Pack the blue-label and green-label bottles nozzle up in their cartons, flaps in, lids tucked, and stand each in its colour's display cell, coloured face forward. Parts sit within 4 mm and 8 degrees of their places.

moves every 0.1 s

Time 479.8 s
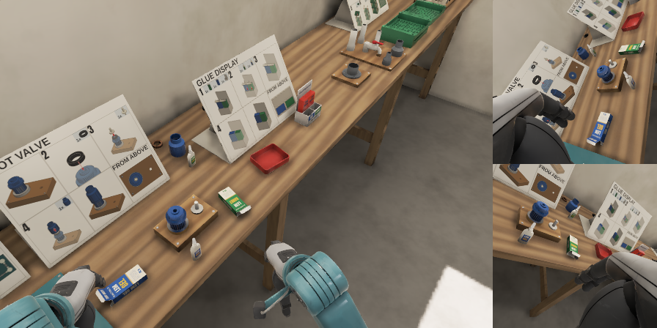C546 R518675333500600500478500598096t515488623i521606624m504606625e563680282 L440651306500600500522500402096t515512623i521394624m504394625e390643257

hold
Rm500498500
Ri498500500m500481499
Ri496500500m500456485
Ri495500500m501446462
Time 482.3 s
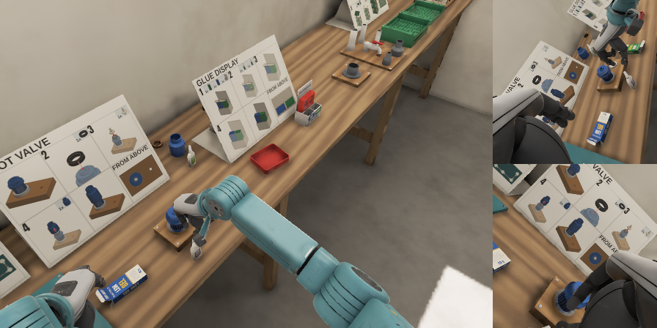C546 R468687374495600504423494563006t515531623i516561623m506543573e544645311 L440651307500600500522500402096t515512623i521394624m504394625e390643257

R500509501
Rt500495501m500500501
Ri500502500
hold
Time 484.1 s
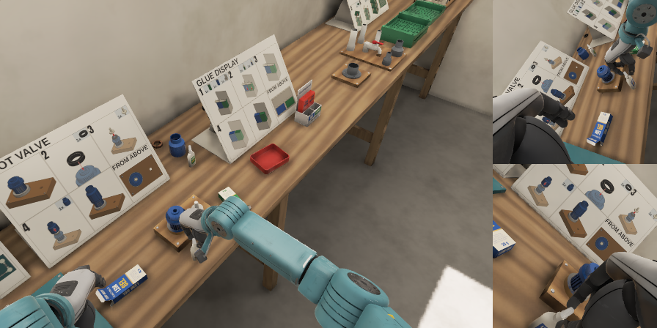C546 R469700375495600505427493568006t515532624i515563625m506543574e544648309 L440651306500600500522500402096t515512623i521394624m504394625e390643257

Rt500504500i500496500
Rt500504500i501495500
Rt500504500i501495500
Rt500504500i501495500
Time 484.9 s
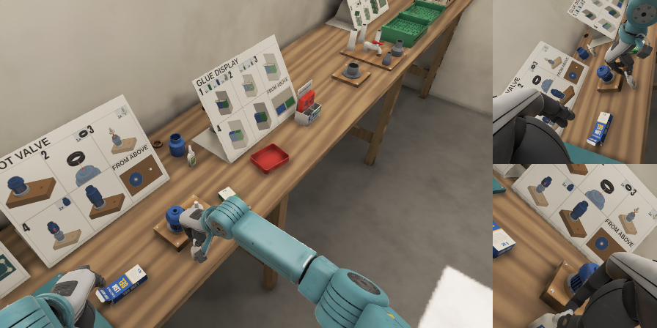C546 R469700375495600505427493568000t515537624i516556625m506544573e544648309 L440651306500600500522500402096t515512623i521394624m504394625e390643257

Rm500500497
Rm500500497
Rm500500497
Rm500500497
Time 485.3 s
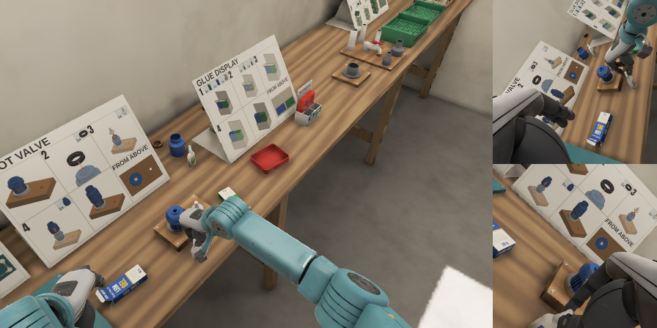C546 R469700375495600505427493568000t515537624i516556625m506544569e544648309 L440651306500600500522500402096t515512623i521394624m504394625e390643257

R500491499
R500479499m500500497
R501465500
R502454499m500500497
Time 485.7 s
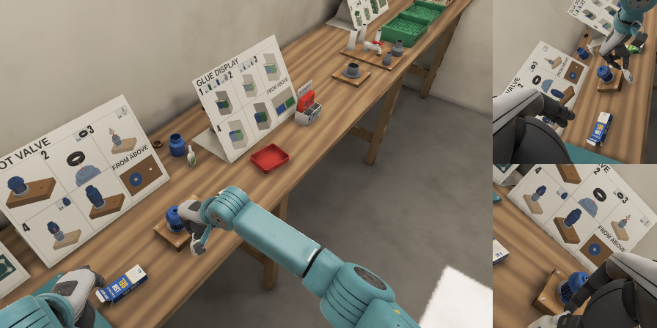C546 R469689374495600505427493568000t515538624i516555625m506544566e546646311 L440651307500600500521500402096t515512623i521394624m504394625e390643257

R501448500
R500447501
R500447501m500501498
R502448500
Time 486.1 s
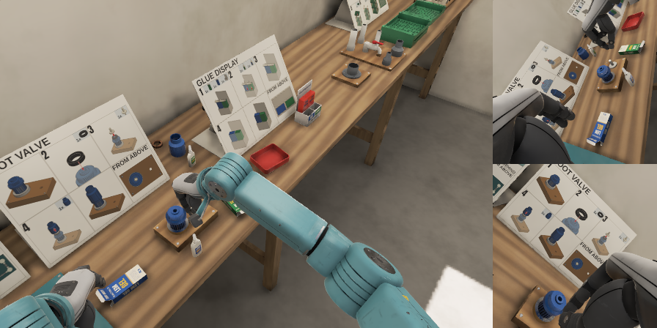C546 R470666374495600505427493568000t516541623i517552624m506545563e548637315 L440651306500600500522500402096t515512623i521394624m504394625e390643257

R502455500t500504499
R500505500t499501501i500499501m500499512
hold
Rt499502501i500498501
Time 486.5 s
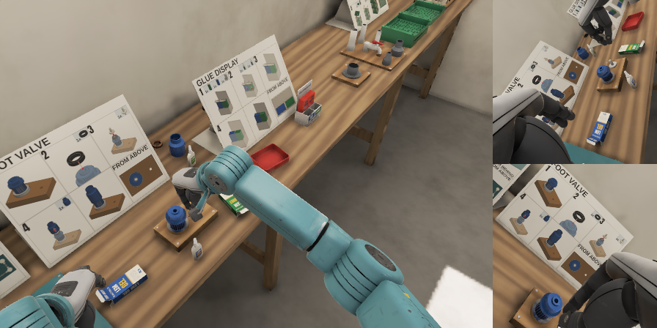C546 R470665375495600505427493568000t515540624i516553626m506543573e547636315 L440651307500600500522500402096t515512623i521394624m504394625e390643257

Rt500502499i500497499m500500502
Rt501507498i501492498m500500498
Rt501509497i502491497m500500497
R500512500t501505498i501495498
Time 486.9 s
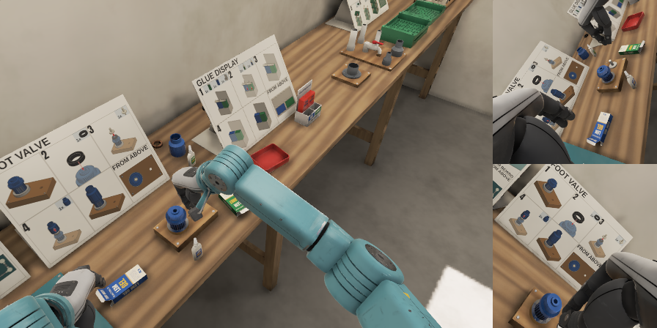C546 R470665375495600505427493568000t515541624i517551626m506544572e547636315 L440651307500600500522500402096t515512623i521394624m504394625e390643257

R500526499t500495500i499506500m500500501
R501535499500499500500t500486500i498517501m500500502
R502536499t500486500i498515500m500500502
R502536500
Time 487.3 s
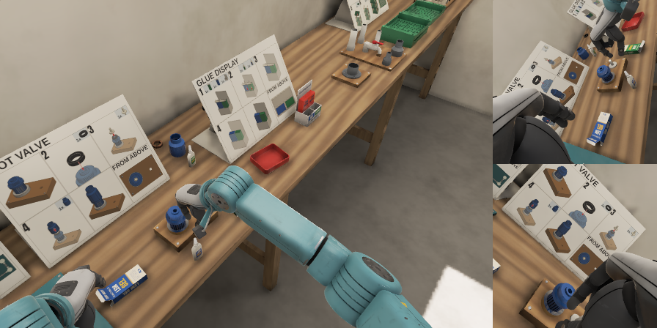C546 R471679374495600505426493567011t515529624i515566626m507544574e548642313 L440651306500600500522500402096t515512623i521394624m504394625e390643257

R501535500
R501523499
R501509499
hold
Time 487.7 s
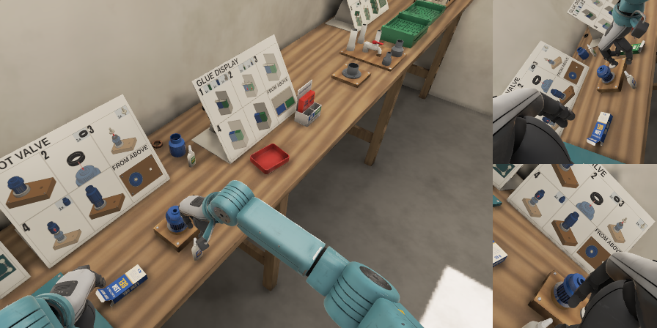C546 R471688374495600505426493567014t515526624i515567625m507544574e548646311 L440651306500600500522500402096t515512623i521394624m504394625e390643257

hold
R497515502500499500500
R495529504500498500500
R496530503
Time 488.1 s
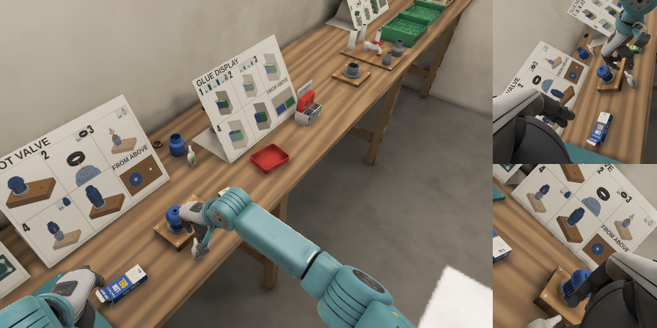C546 R470694375495600505425493566014t515526624i515567625m507544574e545647310 L440651306500600500522500402096t515512623i521394624m504394625e390643257

R497522502e494499497
R499513500
hold
hold
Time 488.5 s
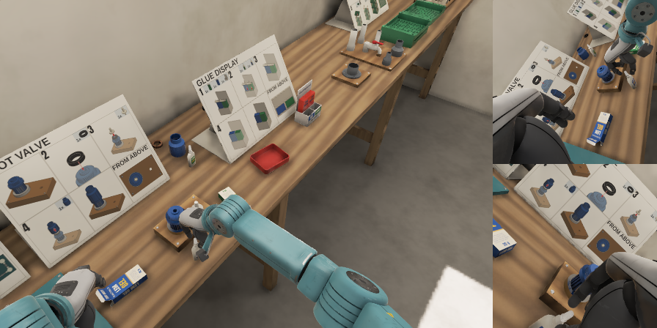C546 R469700375495600505425493566014t515526624i515567625m507544574e543647310 L440651306500600500522500402096t515512623i521394624m504394625e390643257

hold
Rt500502500i500497500
Rt500504500i500495500
Rt500504500i501495500
Rt500504500i501494500
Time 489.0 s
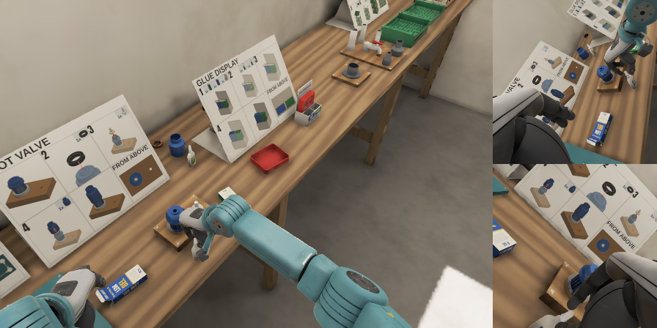C546 R469700375495600505425493566009t515529624i515563625m507544574e543647310 L440651306500600500522500402096t515512623i521394624m504394625e390643257

Rt500503500i501495500
Rt500503500i500495500
Rt499503500i500495500
Rt499504500i500495500
